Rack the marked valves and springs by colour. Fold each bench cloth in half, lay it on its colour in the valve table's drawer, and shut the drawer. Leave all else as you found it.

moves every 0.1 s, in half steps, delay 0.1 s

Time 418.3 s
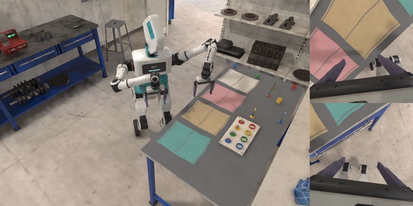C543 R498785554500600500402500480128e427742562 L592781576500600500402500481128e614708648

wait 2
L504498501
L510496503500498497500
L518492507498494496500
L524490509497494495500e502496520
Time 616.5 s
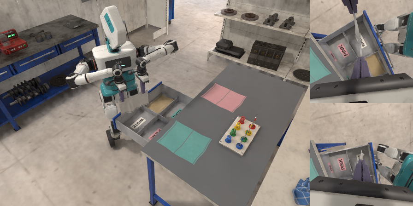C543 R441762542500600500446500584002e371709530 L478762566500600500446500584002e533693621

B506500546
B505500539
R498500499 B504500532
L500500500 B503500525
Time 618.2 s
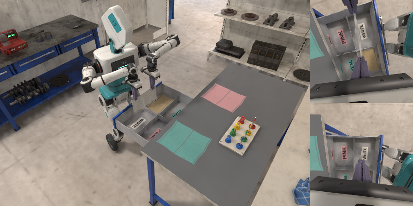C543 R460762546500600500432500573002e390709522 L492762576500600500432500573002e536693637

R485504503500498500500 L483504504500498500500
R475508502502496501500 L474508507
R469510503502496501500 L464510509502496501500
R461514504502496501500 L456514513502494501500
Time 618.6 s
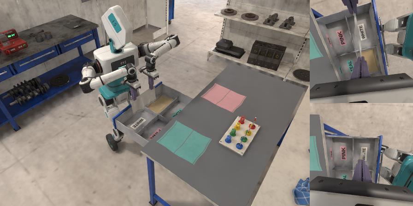C543 R456764547500600501431500572002e386710521 L487763577500600500431500573002e535692635

R454516506500494503500 L449516515502494501500
R447518508500492503500 L443518515502494501500
R444518508500492503500 L440520515502494501500e477490471
R445518506502494504500 L439520517502494501500e476488472
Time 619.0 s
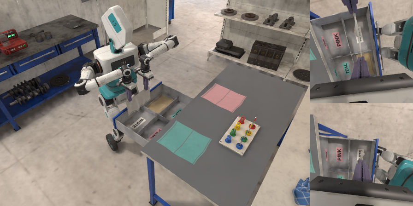C543 R447767548500600501428499569002e379712519 L477766580499600501428499570002e532692631

R447520508502494504500 L443520518503494503500e477492471
R452526507503494503500 L448524516503494503500
R459532505502496504500 L454532514503494503500
R469540503503496505500 L467540512505496504500
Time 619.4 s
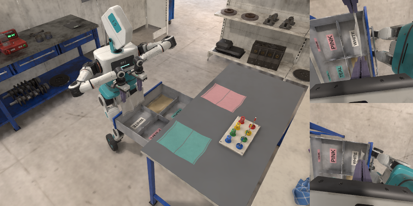C543 R435773550498600503424497565002e367716519 L463772583498600502425497566002e526690622

R481546505503498505500 L480546509503498505500
R489548504503500505500 L488548508503500505500
R492548504502500504500 L492548506505500504500
R495548503502500504500 L496548505505500504500e500522487
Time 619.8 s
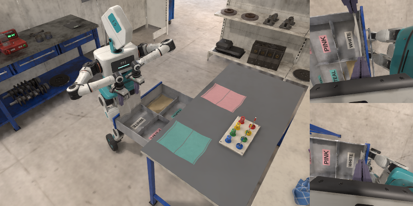C543 R431782551494600506424492564002e365722518 L459782585494600504424493565002e525696618

R495548503502500504500 L497546503505500504500
R495548503503500505500 L498546506505500504500
R496546505e504514498 L498548506503500503500
R495542503502500504500 L496546505502500504500
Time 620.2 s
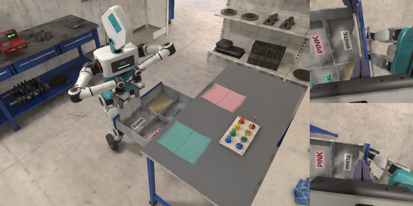C543 R429793552491599508424488564002e366727518 L457792586491599508424488564002e526701615

R496538502503500503500 L495540506502500504500
R496534502503500503500 L498534506503500503500
R496528502502500504500 L496530505503500503500
R495524503 L496526505503500503500
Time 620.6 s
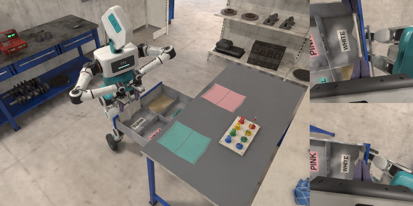C543 R428800553489599510424485564002e366729518 L456800587489599509424486564002e526706614

R495524503502500501500 L496524505
R495522503502500501500 L496522505502500501500
R496518502 L495520503e498508493
R499510502 L499512502502500501500e498504496
